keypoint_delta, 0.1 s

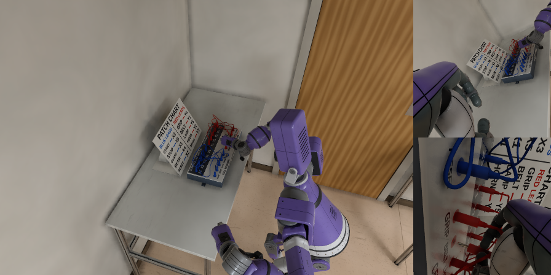R 129 1369 1383, 14 42 90, -99 0 15, 1, tips 18 34 106, 19 56 108, 6 45 64, -10 43 57. L 52 1051 527, -8 96 26, 29 27 -92, 10, tips 18 -29 106, 18 -65 107, 6 -43 75, -10 -40 66. Base. Camera 1466, 0 70 71, 100 1 0

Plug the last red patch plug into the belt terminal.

R500502501495500501504500499t500504498i501496497m500500500r500500500 L500500500499499504501501496t499500500i500500500m500500499r500500500 B500500500
